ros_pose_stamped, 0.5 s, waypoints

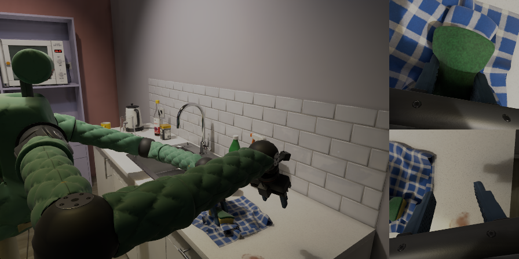R 678 -659 1096, 48 13 -87, 26 -97 0, 55. L 629 -457 931, 1 -51 -86, -100 0 -1, 38. Camera 49 -1160 1533, 52 81 -26, 84 -54 0
right_pose: {position: {x: 0.6777, y: -0.6590, z: 1.0962}, orientation: {x: -0.958, y: -0.127, z: -0.256, w: 0.034}}
right_gripper: {position: 0.0553}
left_pose: {position: {x: 0.6290, y: -0.4571, z: 0.9314}, orientation: {x: 0.683, y: -0.681, z: 0.190, w: 0.185}}
left_gripper: {position: 0.0381}

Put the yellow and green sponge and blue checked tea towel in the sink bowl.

right_pose: {position: {x: 0.6775, y: -0.6589, z: 1.0964}, orientation: {x: -0.958, y: -0.127, z: -0.257, w: 0.034}}
left_pose: {position: {x: 0.6288, y: -0.4551, z: 1.0266}, orientation: {x: 0.683, y: -0.681, z: 0.189, w: 0.185}}
left_gripper: {position: 0.0335}
